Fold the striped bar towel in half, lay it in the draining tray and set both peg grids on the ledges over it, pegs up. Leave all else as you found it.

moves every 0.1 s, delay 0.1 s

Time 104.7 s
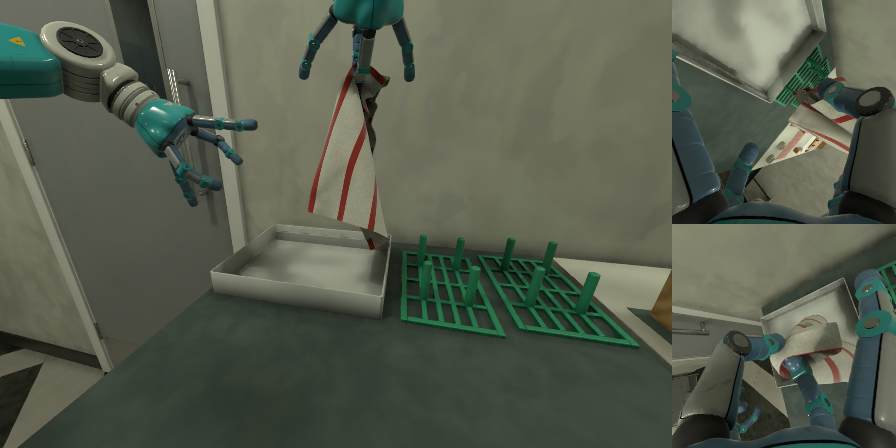C520 R507481355495571570505570429000t500492621i576500622m500504618r425500621e574455287 L455516355574566514505474596076t500544623i596500608m500456623r408500612e381487285 E506520

R500495480496500499500 L511509484492499492500t500501500m500499500
R500495480496500500500 L510508485492499492500m500499500
R499496481497500500500 L509507486493499493500t500501500
R499497484497501500500 L509507487493499494500m500499500
R499498485497501500500 L509507488494500494500
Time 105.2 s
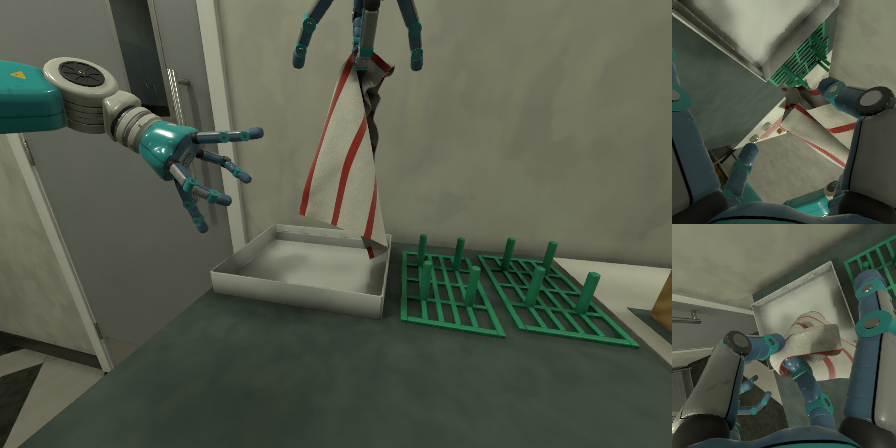C520 R506480345495576565506565424000t500492621i576500622m500504618r425500621e576453287 L461521348582556507500488599078t500546623i596500608m500455623r408500612e380494282 E506520

R498498486498500499500e501494498 L507506490495500495500
R498497487498500499500 L506505491495499495500t500501500m500499500
R499497488498500500500 L506504492496499496500
R500497490498500500500 L506504493497500497500
R500498493 L505502495497500498500
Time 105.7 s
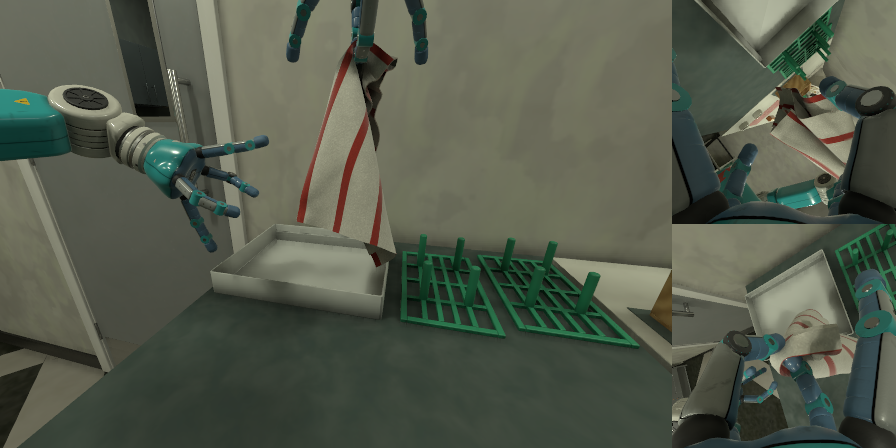C520 R506480339496578562506562422000t500492621i576500622m500504618r425500621e576450286 L465525343587549502499498600079t500546623i596500608m500454623r408500612e380499280 E506520

R498497494499500500500 L503501496498500498500
hold
hold
L501498499
hold
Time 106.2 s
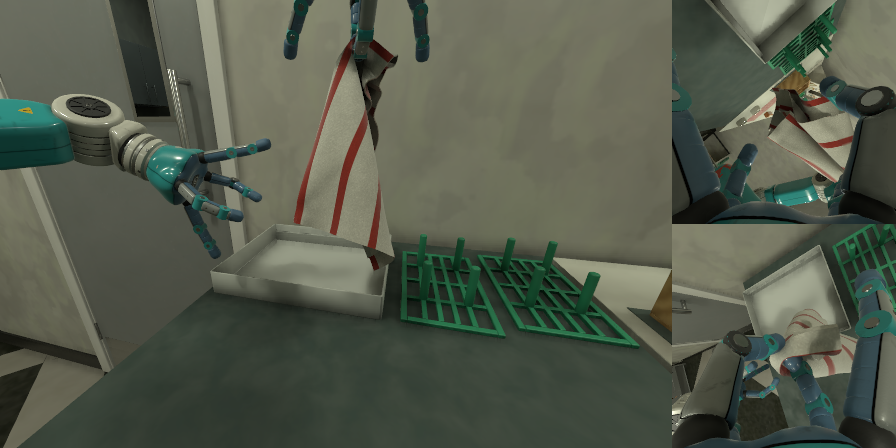C520 R505479337496579561506561421000t500492621i576500622m500504618r425500621e576450286 L466526342588547501499500600079t500547623i596500608m500454623r408500612e380501280 E506520

L500498499
hold
hold
hold
hold
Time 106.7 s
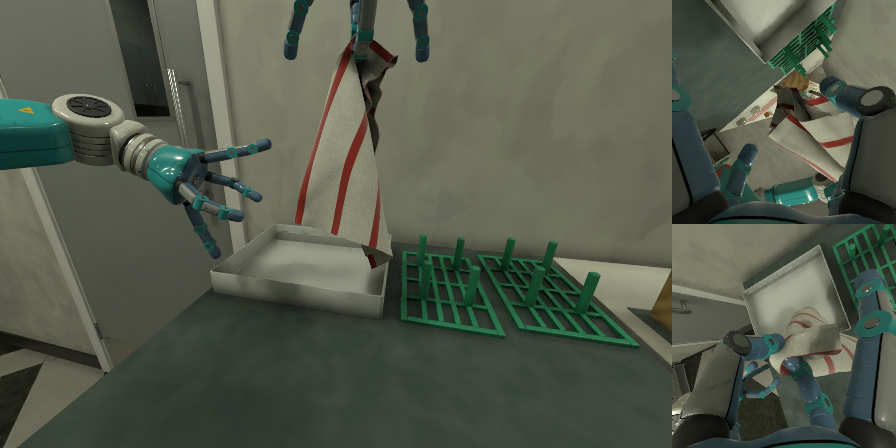C520 R505479337496579561506561421000t500492621i576500622m500504618r425500621e576450286 L466526342588547501499500600079t500547623i596500608m500454623r408500612e380501280 E506520

hold
hold
hold
hold
hold
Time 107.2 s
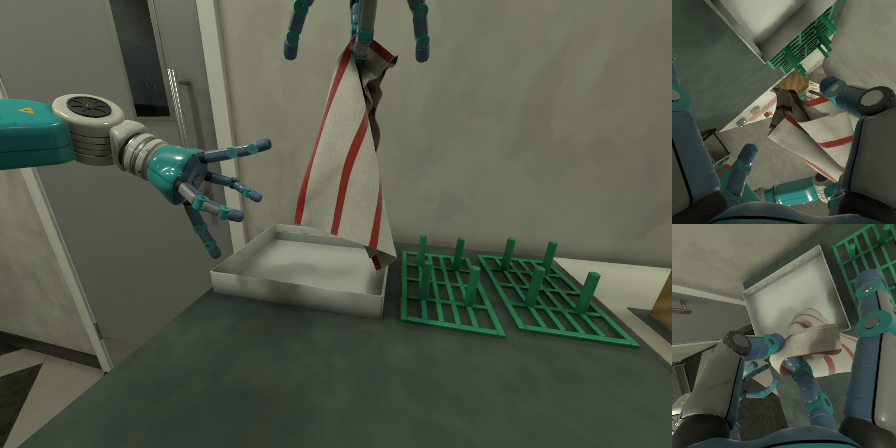C520 R505479337496579561506561421000t500492621i576500622m500504618r425500621e576450286 L466526342588547501499500600079t500547623i596500608m500454623r408500612e380501280 E506520

hold
hold
hold
hold
hold
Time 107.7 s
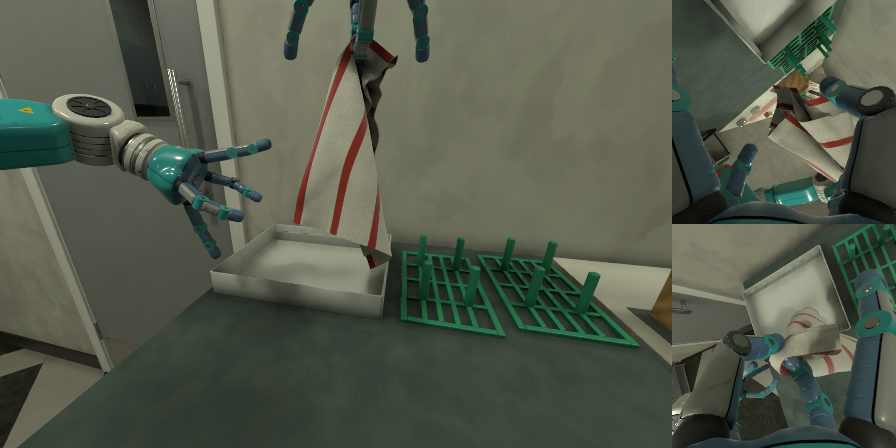C520 R505479337496579561506561421000t500492621i576500622m500504618r425500621e576450286 L466526342588547501499500600079t500547623i596500608m500454623r408500612e380501280 E506520

hold
L500498497500499499500
L501497494500498498500t500499500m500502500r495500496
L500496492501496498500m500501500r497500497
L500495490502495497500r496500496
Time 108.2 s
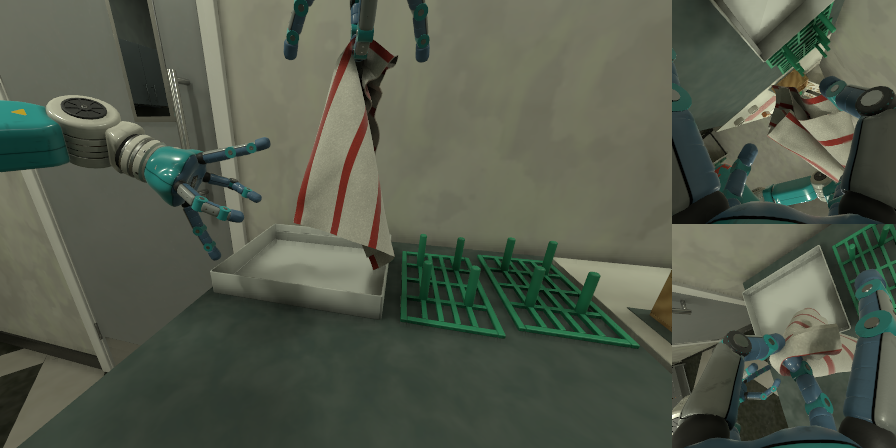C520 R505479337496579561506561421000t500492621i576500622m500504618r425500621e576450286 L466526340589546503496500600079t500546623i596500608m500454623r407500612e379501279 E506520

L500495488503494496500t500495500i499500501m500507500r498500498
L501495485503492495500t500499500i500500501m500501500r496500497
L501495484503491495500t500495499i499500501m500507499r497500497
L502495483503491494500t500499500i500500499m500499500r497500497
L504494485503491494500m500499500
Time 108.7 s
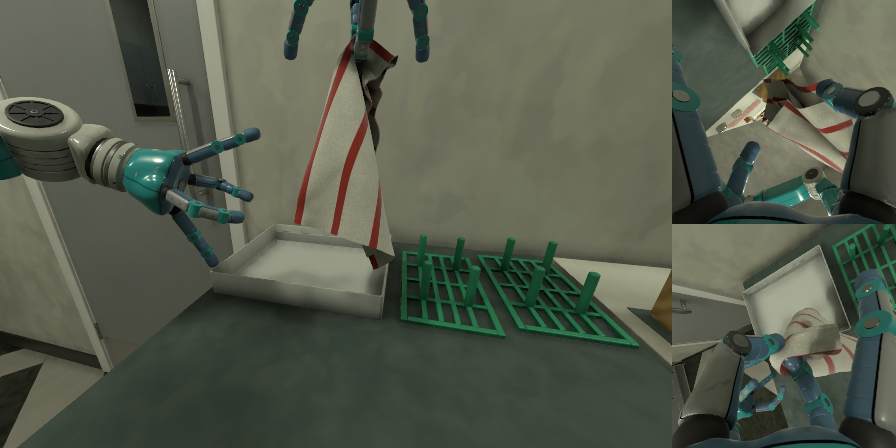C520 R505479337496579561506561421000t500492621i576500622m500504618r425500621e576450286 L467524334591538518482496598070t500542623i595500610m500459623r405500610e372502271 E506520

L505494486503491494500t500500501i502500498m500499500
L505495486504491494500t500499500i502500498
L506496487504491494500i503500497
L507497488503491495500t500495499i502500498m500507499r501500501
L510497489503492495500t500498500i503500497m500502500r499500500
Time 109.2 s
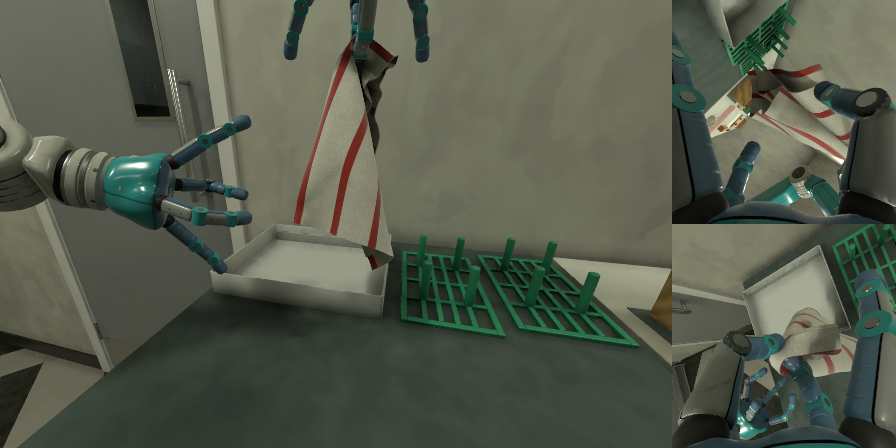C520 R505479337496579561506561421000t500492621i576500622m500504618r425500621e576450286 L470522327590526536465492593069t500541623i593500611m500459623r404500609e366501264 E506520

L510497490503493495500t500494499i503500497m500508499r501500501e500461516
L507497492503494495500t500501501m500499501r500500499e504462518
L505497494502492495500
L508498493502492495500t500502501i505500495r498500498
L510499493503491495500m500499500r498500498
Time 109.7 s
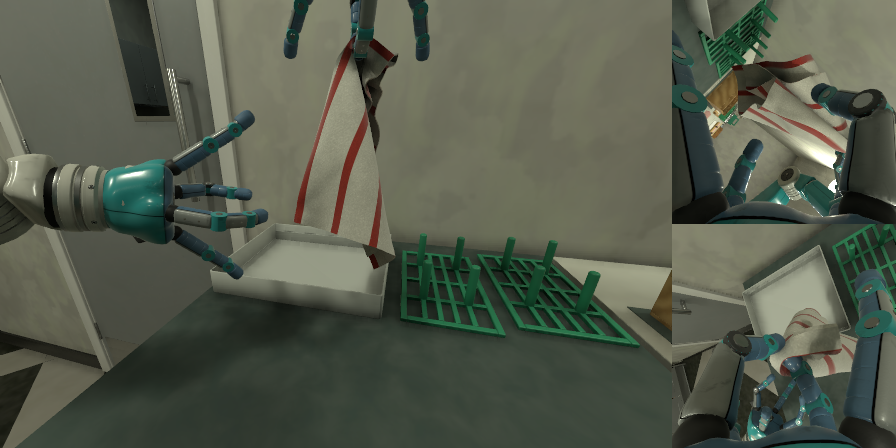C520 R505479337496579561506561421000t500492621i576500622m500504618r425500621e576450286 L474521323586516549452492587064t500539624i592500612m500462623r407500611e366484270 E506520

L511500493504491495500r498500498
L512500493503491495500t500499500i503500497
L512500493503492495500i503500497r498500498
L511500494503492495500r498500498
L510500495502493495500r496500496
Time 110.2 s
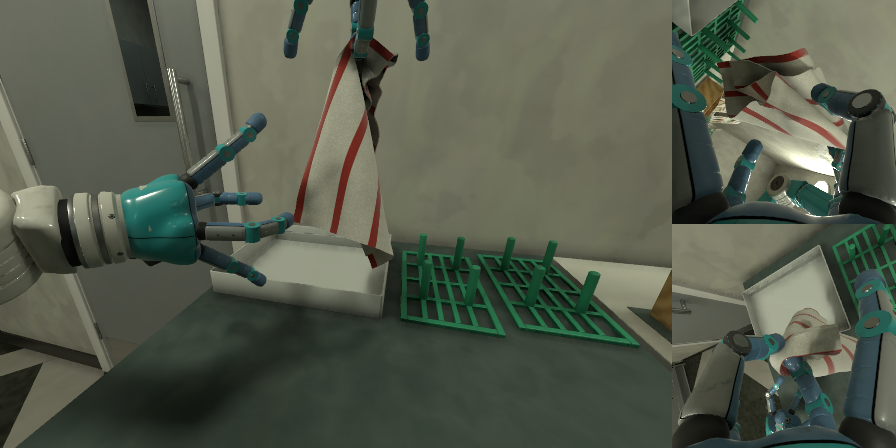C520 R505479337496579561506561421000t500492621i576500622m500504618r425500621e576450286 L480521321578505563438492578064t500538624i593500612m500461623r408500612e372489276 E506520

L509500497502495496500m500501500
L507499499502496498500
L505499499501497499500
hold
hold
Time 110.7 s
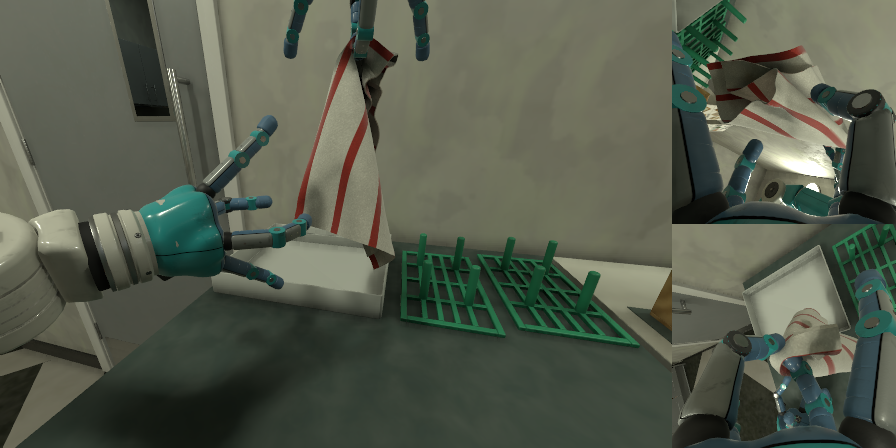C520 R505479337496579561506561421000t500492621i576500622m500504618r425500621e576450286 L484522320572500569431494572063t500538624i593500612m500462623r408500612e377497279 E506520

hold
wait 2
L501497500t500504499m500496500
L503497502500502500500
L506497504500503500500t500504500m500495500
L507497505500503500500t500503500
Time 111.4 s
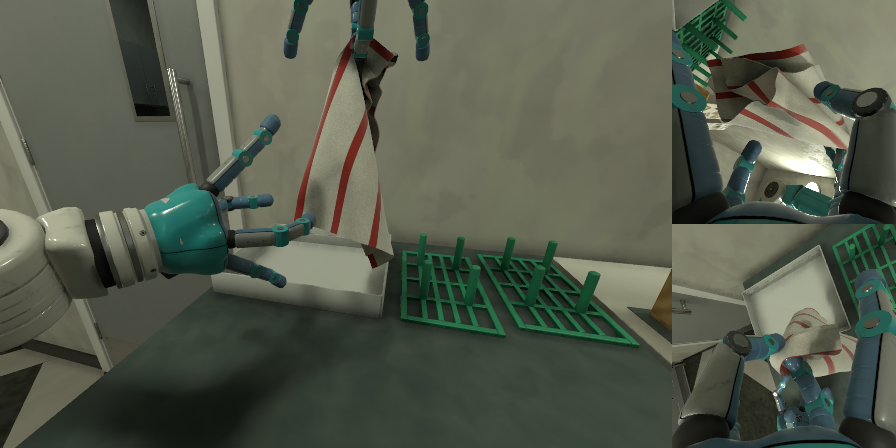C520 R505479337496579561506561421000t500492621i576500622m500504618r425500621e576450286 L485522321574500568432494573069t500542623i593500612m500459623r408500612e377497279 E506520

L509497506500504500500
L510497506500504500500t500502500m500498500
L509497506500504500500
L509497506500504500500m500498500
L508497507500504500500t500501500
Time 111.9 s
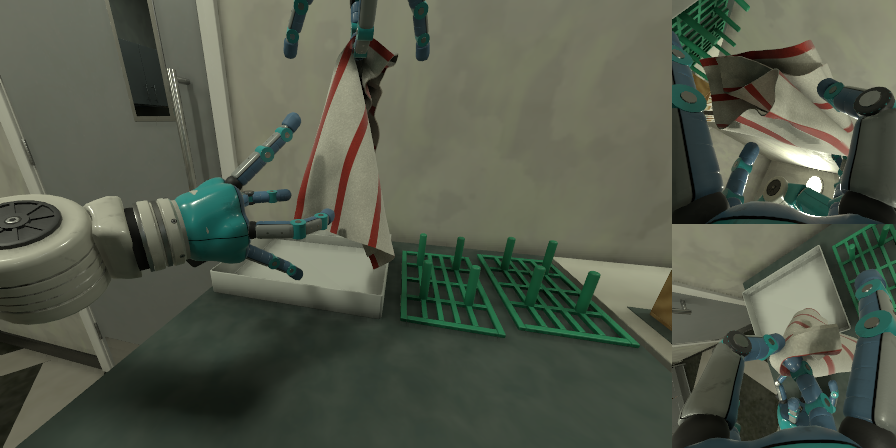C520 R505479337496579561506561421000t500492621i576500622m500504618r425500621e576450286 L489521324578500562438494578075t500544623i593500612m500456623r408500612e380496282 E506520

L508498507500503500500t500501500m500498500
L506497505500503501500
L504496503e504495504
L502497501500501500500
hold
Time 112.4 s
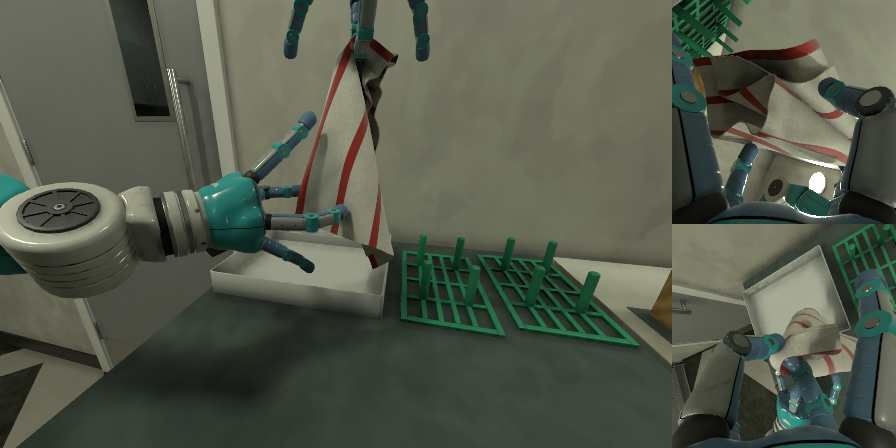C520 R505479337496579561506561421000t500492621i576500622m500504618r425500621e576450286 L493521327581500558442494581077t500545623i593500612m500455623r408500612e382496284 E506520

hold
Lt500496500m500504500
Lt500489500m500511500
Lt500492499i503500498m500512499r497500497
Lt500498500i504500497m500502500r496500496
Lt500498500m500503500
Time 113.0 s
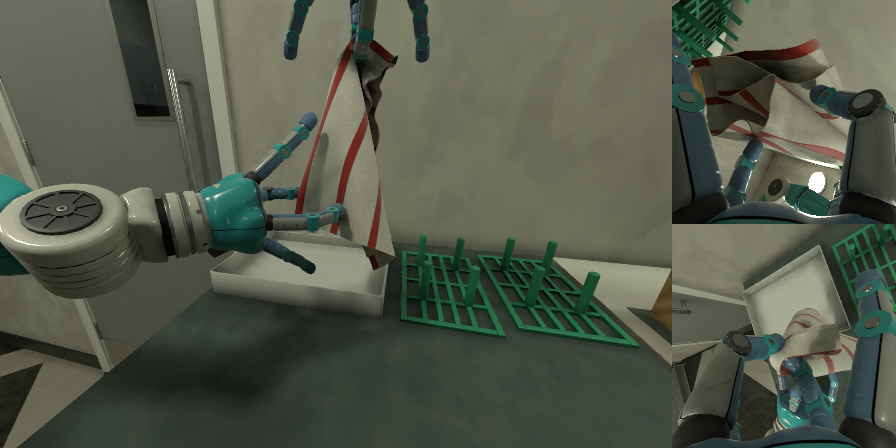C520 R505479337496579561506561421000t500492621i576500622m500504618r425500621e576450286 L493521327581500558442494581060t500537623i594500611m500464623r408500612e383496284 E506520

Lt500486497i500500499m500518495r498500498
Lt500497500i501500499m500503500r496500496
Lt500492499i501500499m500511498r497500497
Lt500499501m500499502r495500496
Lt500495501m500502501
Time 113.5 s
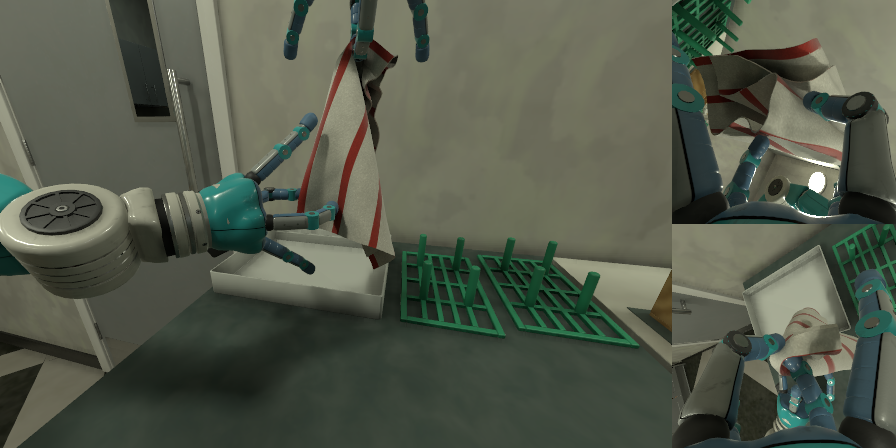C520 R505479337496579561506561421000t500492621i576500622m500504618r425500621e576450286 L493521327581500558442494581043t500529622i594500611m500473621r408500612e383496284 E506520

Lm500502502
Lt500496501m500503501
Lt500492500m500507500
Lt500492500m500508500
Lt500489495i501500499m500517493r501500501
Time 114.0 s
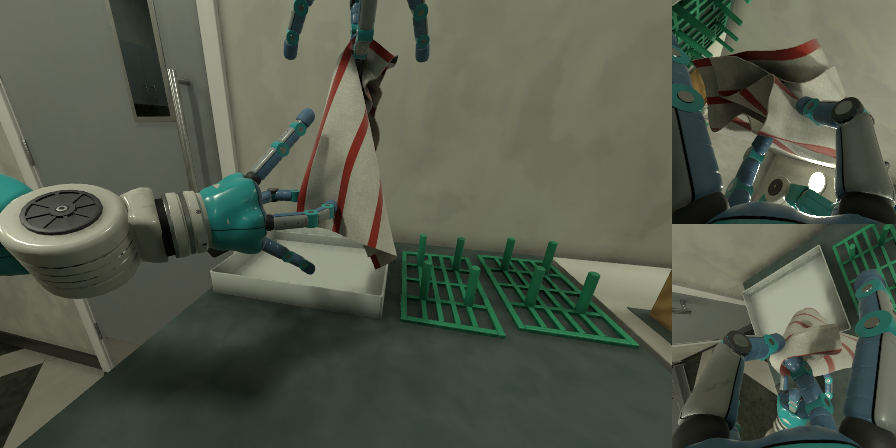C520 R505479337496579561506561421000t500492621i576500622m500504618r425500621e576450286 L493521327581500558442494581031t500521623i594500611m500477623r404500609e383496284 E506520

Lt500479488i499500501m500531481r503500503
Lt500475482i496500503m500535472r506500505
Lt500482488i495500504m500524481r507500505
Lt500485490i494500504m500520485r506500504
Li494500504r505500504
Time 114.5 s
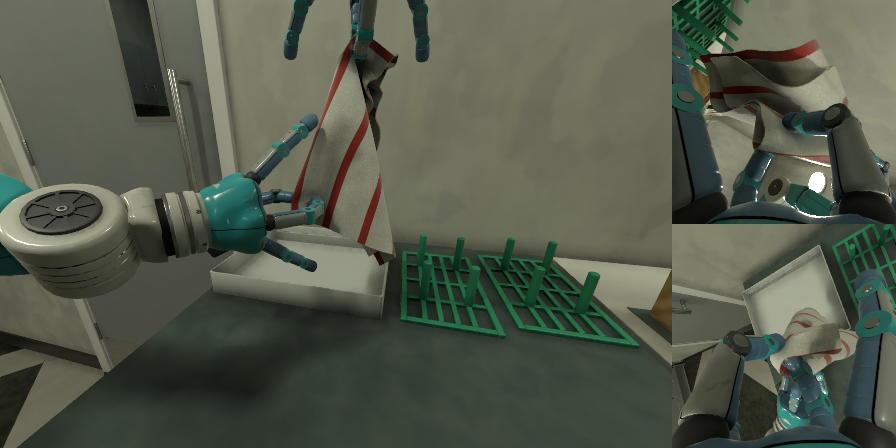C520 R505479337496579561506561421000t500492621i576500622m500504618r425500621e576450286 L493521327581500558442494581000t500508618i590500614m500496615r411500614e383496284 E506520

Lt500483489m500521484r506500504
Lt500482488i494500503m500522483
Lt500480487i495500503m500523482
Lt500479486i495500503m500524481r504500502
Lt500479485i495500503m500525480r504500502
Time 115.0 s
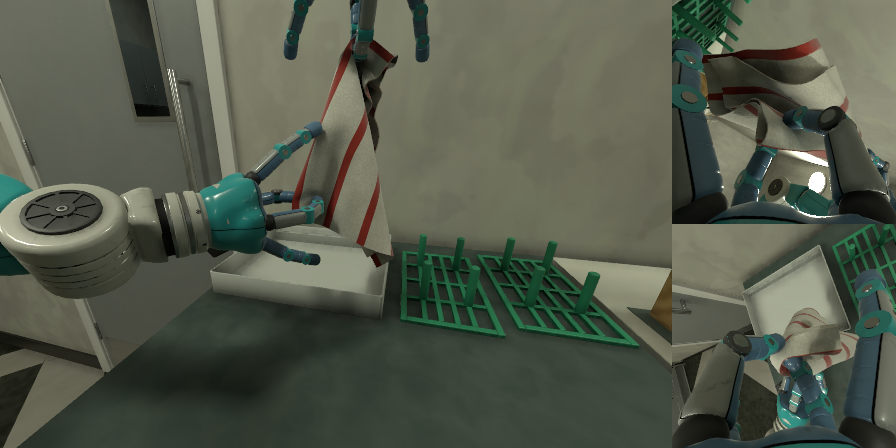C520 R505479337496579561506561421000t500492621i576500622m500504618r425500621e576450286 L493521327581500558442494581000t500508620i581500619m500497617r417500619e383496284 E506520

Lt500478484i497500502m500526479r504500502
Lt500478483m500527477r504500502
hold
Lt500477482i501500499m500527476r503500501
L500498499
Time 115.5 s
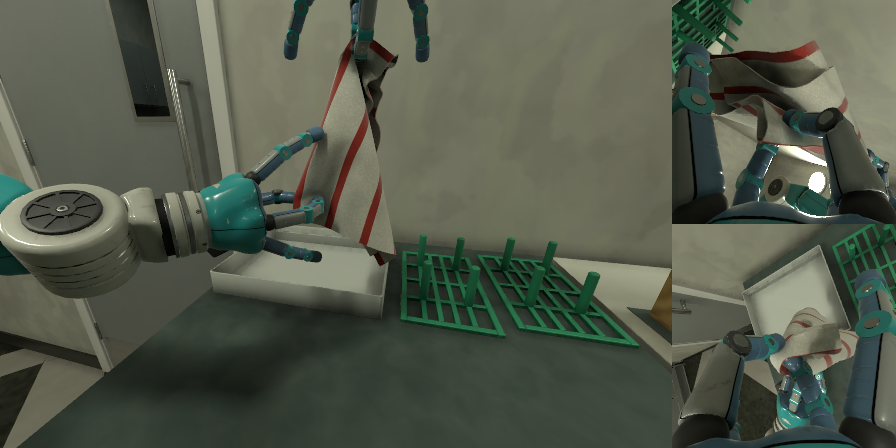C520 R505479337496579561506561421000t500492621i576500622m500504618r425500621e576450286 L493521328581500558442494581000t500508621i578500621m500497618r423500621e383496284 E506520

hold
Li499500500
Li498500501
Li497500501
hold
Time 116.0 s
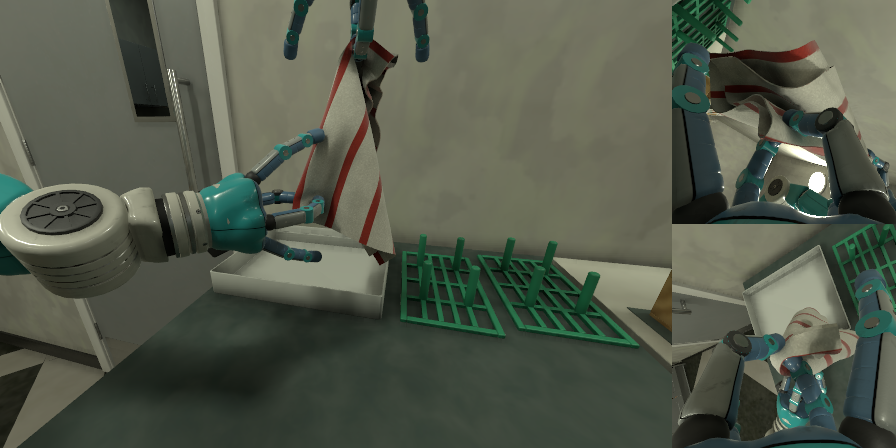C520 R505479337496579561506561421000t500492621i576500622m500504618r425500621e576450286 L493521327581500558442494581000t500508621i577500621m500497618r424500622e383496284 E506520

hold
hold
hold
hold
hold
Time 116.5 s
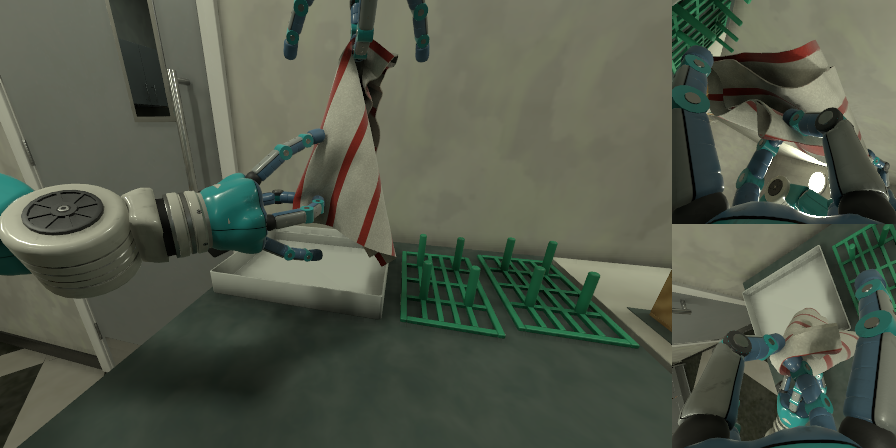C520 R505479337496579561506561421000t500492621i576500622m500504618r425500621e576450286 L493521328581500558442494581000t500508622i575500622m500497618r424500622e383496284 E506520

hold
Lt500476481
hold
hold
hold
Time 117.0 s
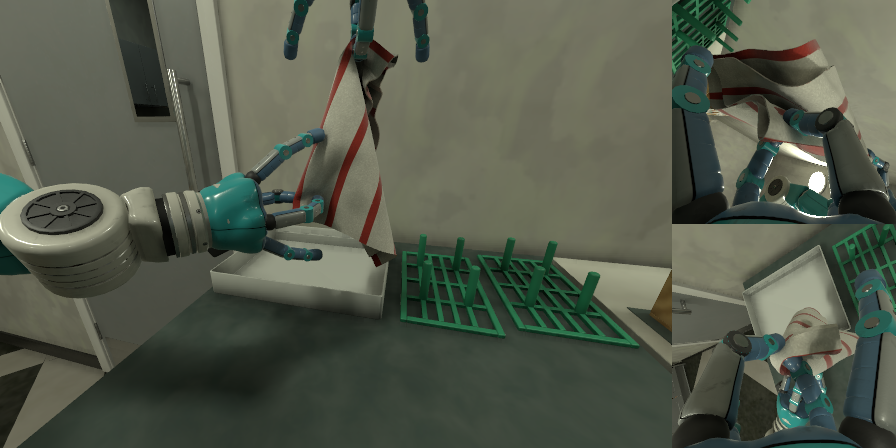C520 R505479337496579561506561421000t500492621i576500622m500504618r425500621e576450286 L493521327581500558442494581000t500508622i575500622m500498618r424500622e383496284 E506520

hold
hold
hold
hold
hold
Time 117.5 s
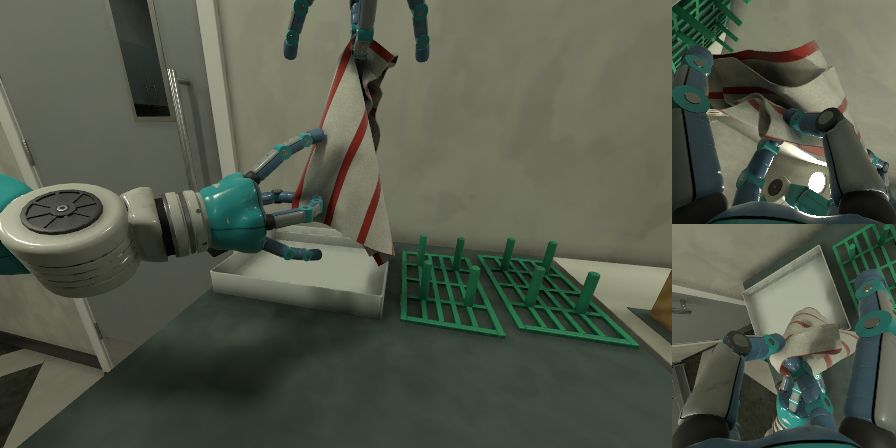C520 R505479337496579561506561421000t500492621i576500622m500504618r425500621e576450286 L493521328581500558442494581000t500509622i575500622m500498617r424500622e383496284 E506520

hold
hold
hold
hold
hold
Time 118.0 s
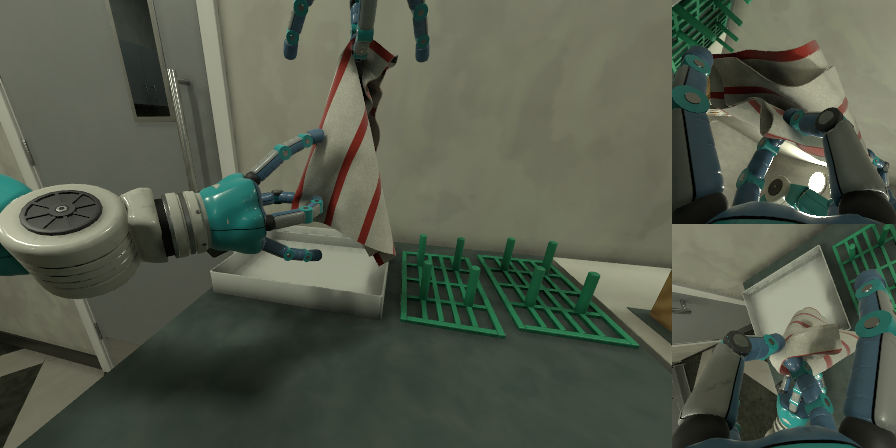C520 R505479337496579561506561421000t500492621i576500622m500504618r425500621e576450286 L493521327581500558442494581000t500509622i575500622m500498617r424500622e383496284 E506520

hold
hold
hold
hold
hold
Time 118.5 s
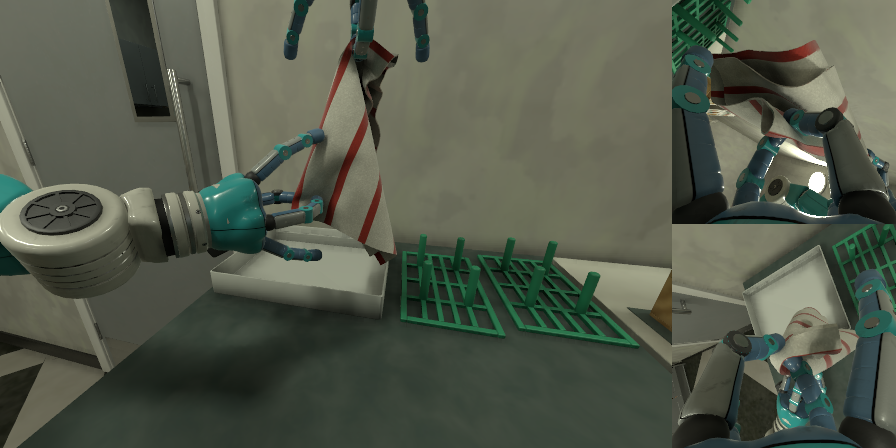C520 R505479337496579561506561421000t500492621i576500622m500504618r425500621e576450286 L493521327581500558442494581000t500509622i575500622m500498617r424500622e383496284 E506520

hold
hold
hold
hold
hold
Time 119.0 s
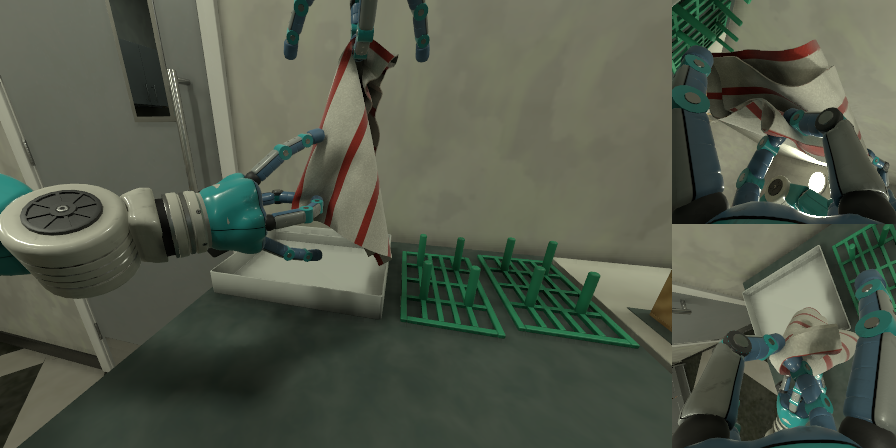C520 R505479337496579561506561421000t500492621i576500622m500504618r425500621e576450286 L493521327581500558442494581000t500509622i575500622m500498617r424500622e383496284 E506520

hold
R500499499 L498498500
L497498500500500501500
R500499498 L497498500501501502500
R501499498 L497497501501501503500
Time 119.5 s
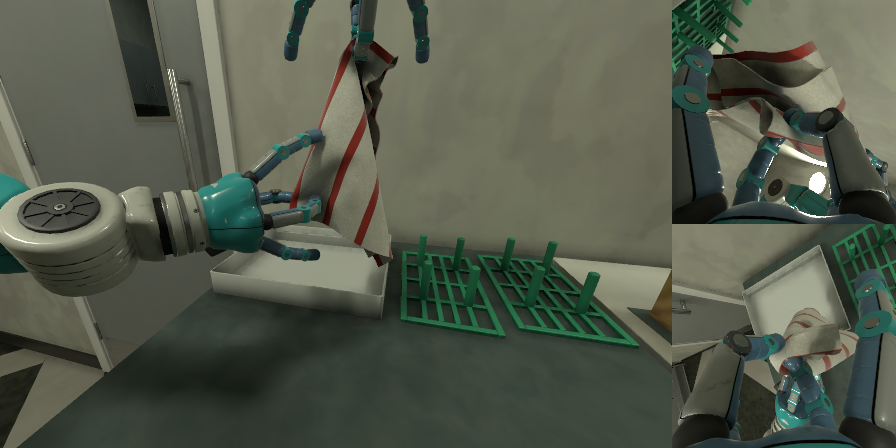C520 R505480337496579561506561421000t500492621i576500622m500504618r425500621e576450286 L492521328581501558442493581000t500509622i575500622m500498617r424500622e382495284 E506520

R501499499 L496497501501501504500
R501499500 L495497501501501504500
R501500500 L494497501501501504500
R501501500 L494497502500502505500
R501502499 L494496503501502506500
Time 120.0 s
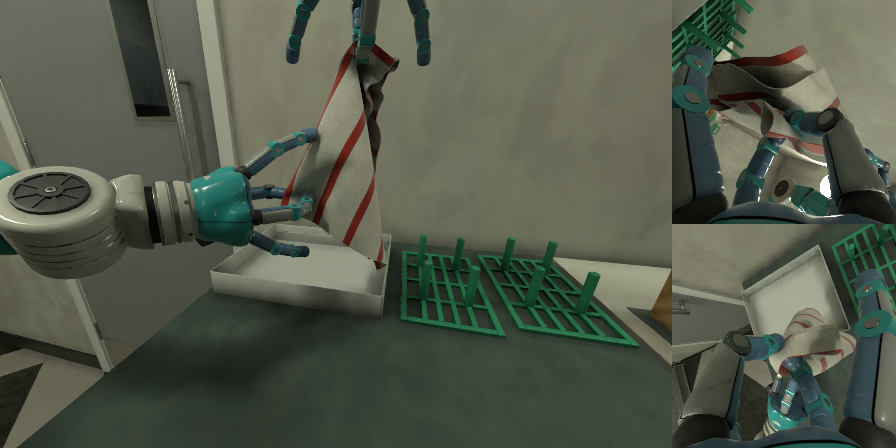C520 R506480337496579561506561421000t500492621i576500622m500504618r425500621e577451286 L490520329582506556445488582000t500509622i575500622m500498618r424500622e380491283 E506520

R501501499 L492496503501501506500
R501501499 L491496503501502506500
R501501499 L490496503501502507500
R501502500 L491496504502503508500
R502502500499500500500 L491495505502503508500
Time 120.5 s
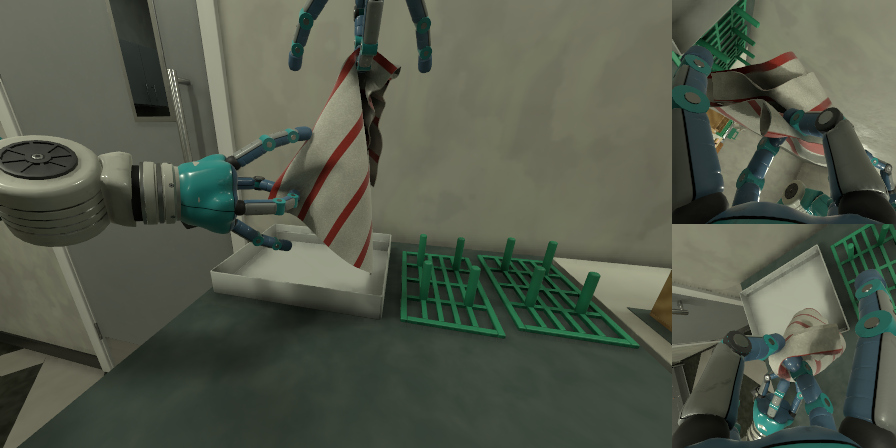C520 R507482337496579561506561421000t500492621i576500622m500504618r425500621e578452286 L485519331583515554450480584000t500509622i575500622m500498617r424500622e378483283 E506520

R501502499 L491495505501502509500
R501502499 L490494506502502509500
R501503499 L490494505502503509500
R500504499 L489494506501503510500
R500504499 L490494505502503510500
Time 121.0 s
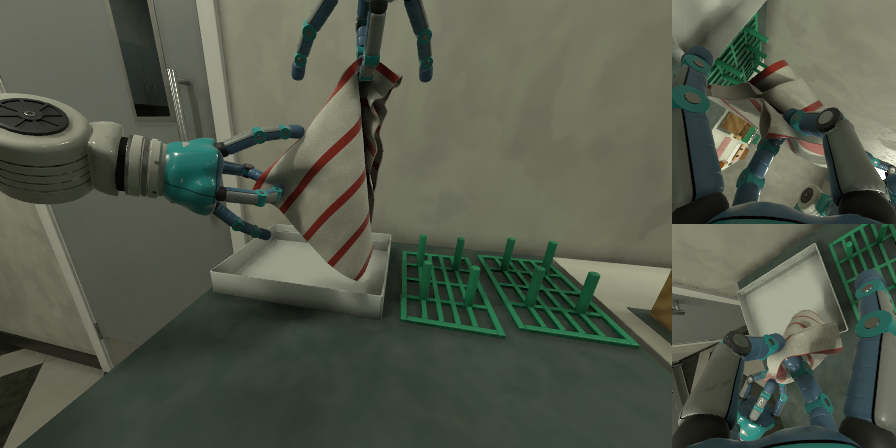C520 R507485338496580560506560420000t500492621i576500622m500504618r425500621e578453286 L480518334582527550458469586000t500509622i575500622m500499617r424500622e376473282 E506520

R501504499 L491494504502503509500m500524478
R500505499 L491494504502503509500
R500505500 L491493505502502510500
R499505500499500500500 L490493506501502510500
R499505499 L490492506501503510500
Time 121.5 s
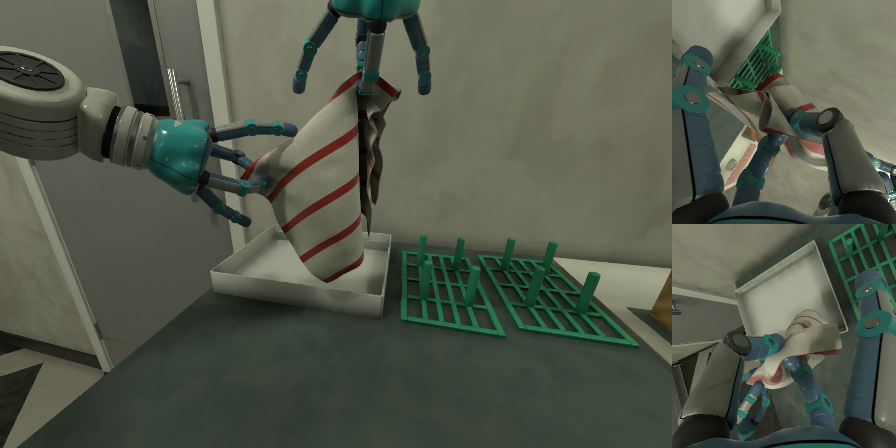C520 R507488338496580560506560420000t500492621i576500622m500504618r425500621e579455287 L475516337579540547469460586000t500509622i575500622m500499617r424500622e377461281 E506520

R499505499 L490493505502503509500
R499504499 L491492505502503509500
R500504499 L492492506501503510500
R500505499 L493492505501503510500
R499506500 L493492505502502510500
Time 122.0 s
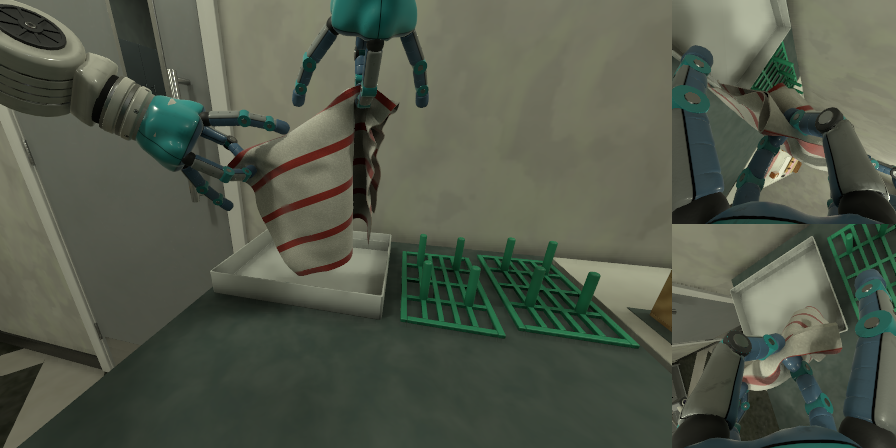C520 R507492338496580559506560420000t500492621i576500622m500504618r425500621e578457287 L470513341573553544482453587000t500509622i575500622m500499617r424500622e381449280 E506520

R498506501 L493493505502502509500
R498506501 L494493505502503509500
R497506501 L493493505502503510500
R497505500499500500500 L493492505502503510500
R497505499 L493491505501503509500
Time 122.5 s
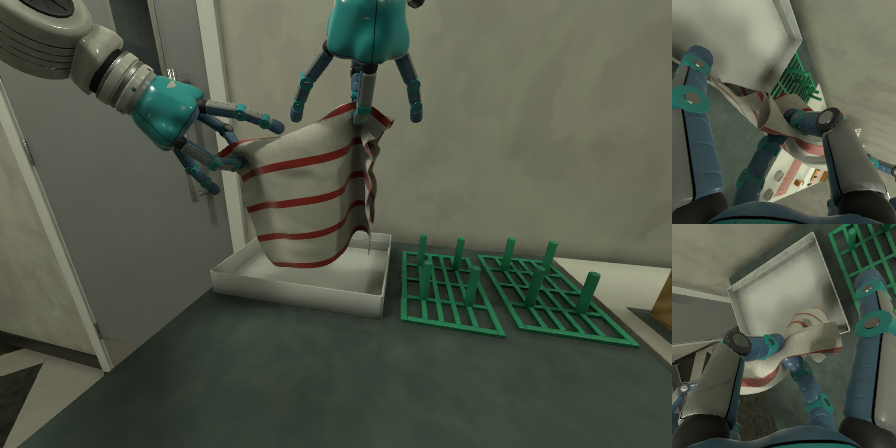C520 R506496339496580559506559420000t500492621i576500622m500504618r425500621e578459288 L466511344565563543495448585000t500509622i575500622m500499617r424500622e386438279 E506520

R497505499 L494492505501502509500
R497505500 L495493505502502509500
R497505500 L496493504502503508500m500524479
R498504500 L495493504501502507500
R497504500 L495494504501502507500
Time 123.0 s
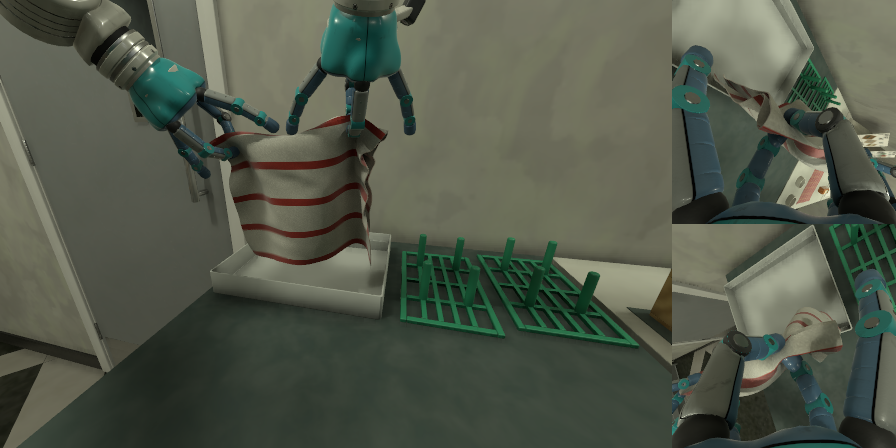C520 R504500339496581559506559419000t500492621i576500622m500504618r425500621e576461288 L462508347556572541507446584000t500509622i575500622m500499617r424500622e392431278 E506520

R498504500 L496494503501502507500
R499503499 L497494503501501506500
R498502500 L498494502501501505500
R497502500 L497495501501501504500
R498502500 L497495500501501504500
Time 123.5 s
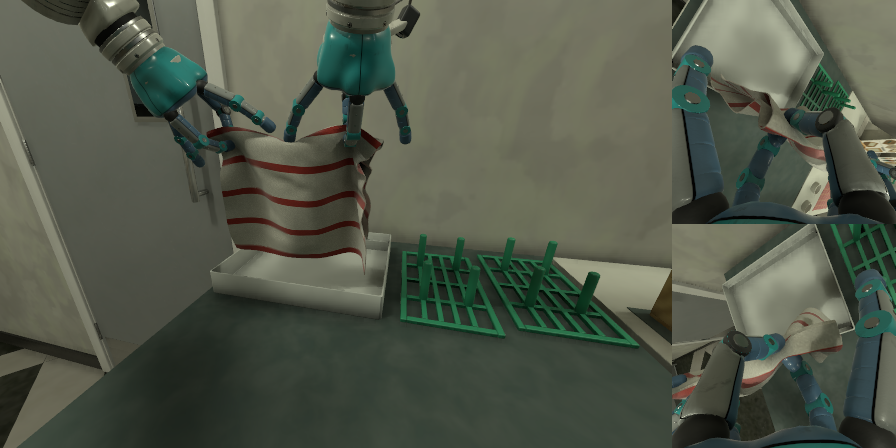C520 R503503340496581559506559419000t500492621i576500622m500504618r425500621e575463289 L460506349549577541516446583000t500509622i575500622m500499617r424500622e397426278 E506520

R498501499 L498494500501501504500
R498500499 L499495500501501503500
R498500499 L499496500501501502500
L499496500
L500497500500500501500
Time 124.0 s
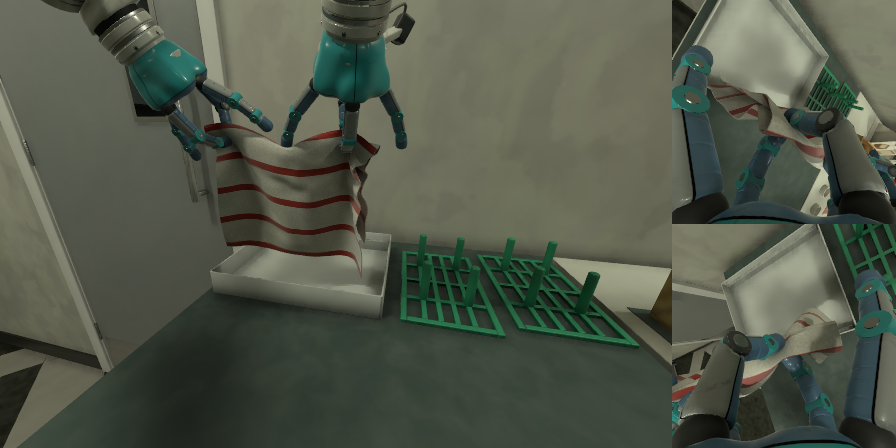C520 R502504340496581559506559419000t500492621i576500622m500504618r425500621e574464289 L459504350546579541520446582000t500509622i575500622m500499617r424500622e399424277 E506520

R500498499
R500498499499500500500
hold
R500498499500500500500
hold
hold
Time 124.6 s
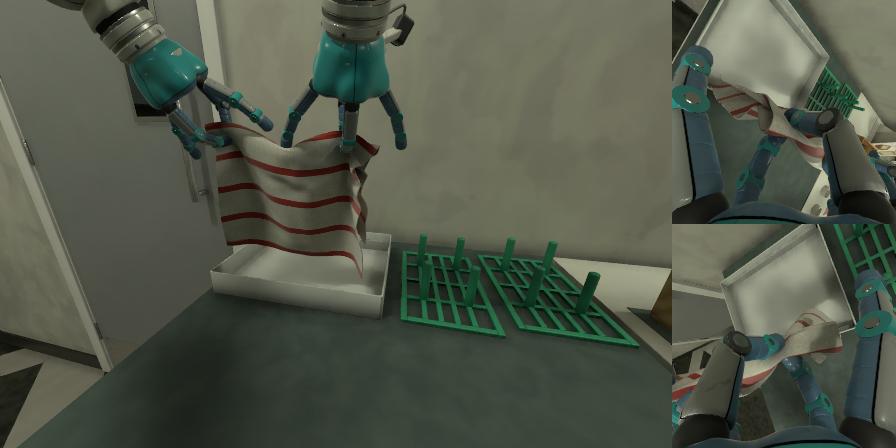C520 R502504340496581558506558419000t500492621i576500622m500504618r425500621e574464289 L459504350545579541520446582000t500509622i575500622m500499617r424500622e399424278 E506520

hold
hold
hold
hold
hold
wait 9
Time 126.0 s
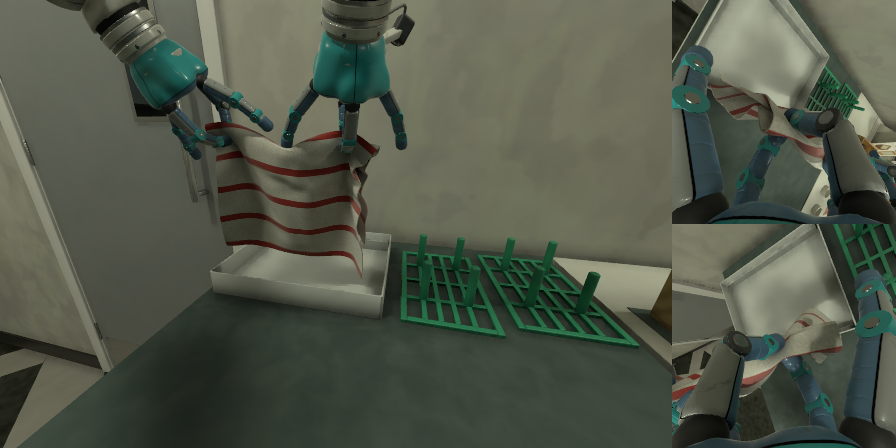C520 R502504340496581558506558419000t500492621i576500622m500504618r425500621e574464289 L459504350545579541520446582000t500509622i575500622m500499617r424500622e399424278 E506520

hold
hold
hold
hold
hold
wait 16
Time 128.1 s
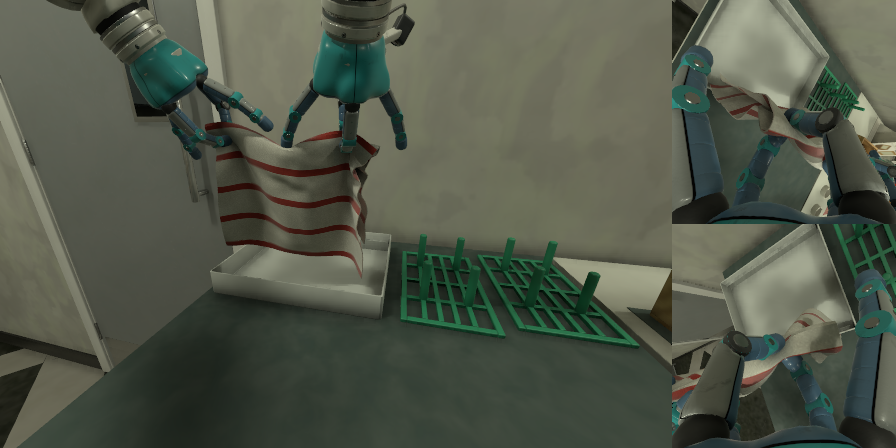C520 R502504340496581558506558419000t500492621i576500622m500504618r425500621e574464289 L459504350545579541520446582000t500509622i575500622m500499617r424500622e399424278 E506520

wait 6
R500498499500499500500 L500496499
R500499499500499501500 L500495499501500501500
R500499499500498502500 L500494499501499501500e501497498
R501499499501497502500 L500493499501499502500
R501499499501496502500 L500491500502498503500e505493497
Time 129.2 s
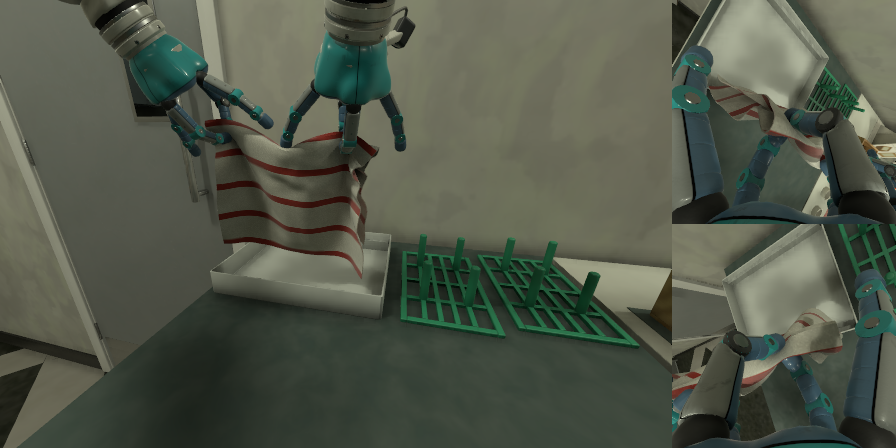C520 R502505340493581558507558419000t500492621i576500622m500504618r425500621e575464289 L459503350544579542520446581000t500509622i575500622m500499617r424500622e400423277 E506520

R500499499500496502500 L501490500502498503500
R500499499500495503500 L501490499502498503500
R500500500500494504500 L500489499503497504500
R501501501500494504500 L501487499503497504500e512487493
R501500500500494504500 L501485499503497504500
